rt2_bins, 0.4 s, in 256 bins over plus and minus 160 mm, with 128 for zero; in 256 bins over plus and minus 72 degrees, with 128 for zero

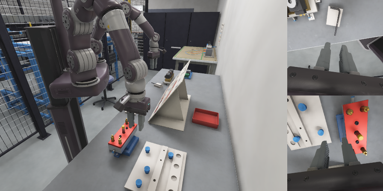R 283 -440 983, 0 0 -100, -86 51 0, 31. L 486 233 1011, 0 0 -100, -78 -63 0, 24. Base. Camera 247 -892 1353, 13 88 -47, 99 -14 0

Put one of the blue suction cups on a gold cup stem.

0 156 111 103 129 129 128 170 128 127 128 128 128 128 191 128 128 128
